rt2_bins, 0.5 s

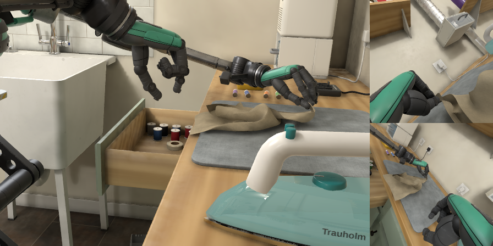R 480 -35 308, 21 13 -97, 79 56 24, 12, tips 16 27 123, 16 65 124, 6 43 73, -10 40 65, -21 39 59. L 766 253 230, 64 -44 -63, -52 36 -78, 0, tips 22 -44 124, 17 -52 126, 5 -43 122, -13 -47 121, -28 -49 109. Camera 607 -720 471, -13 94 -31, 99 15 3

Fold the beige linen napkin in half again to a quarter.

0 127 121 129 129 126 128 209 128 131 128 128 129 128 128 128 127 128 128 128 128 128 129 130 128 126 129 128 130 255 128 128 128 128 128 128 128 128 128 128 128 128 128 128 128
